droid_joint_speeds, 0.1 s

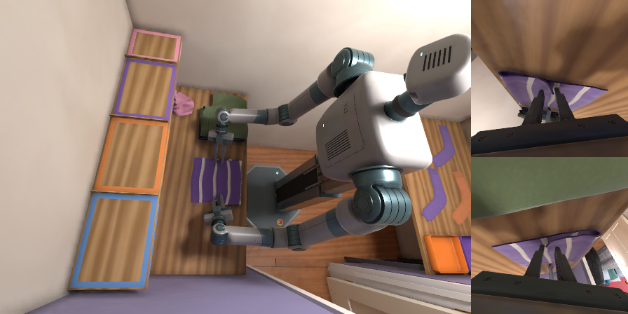R joints 5 6 -6 88 52 -89 113, 469 -70 33, -3 72 -70, -95 20 24, 27. L joints 4 11 -3 88 57 -91 111, 466 133 31, -2 -71 -70, 95 21 -24, 27. Torso joints 939. Base. Camera 577 339 1202, -16 -35 -92, -98 -1 17

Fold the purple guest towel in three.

[0.00, 0.13, 0.06, 0.23, 0.11, -0.17, 0.02, 0.78, 0.01, 0.13, 0.06, 0.20, 0.10, -0.16, 0.02, 0.78, 0.000, 0.000, 0.000, 0.00]
